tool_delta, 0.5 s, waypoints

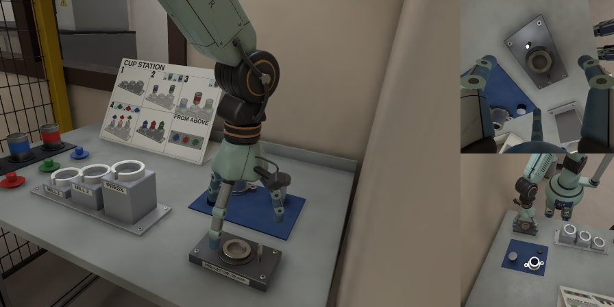R 27 321 456, 0 100 0, -100 0 -8, 141, tips 0 -78 147, 68 40 147, -68 39 147. Camera 1259, 2 40 92, 100 -5 0

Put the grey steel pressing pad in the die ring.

R471505501500500500460t500516500i480488500m519489500
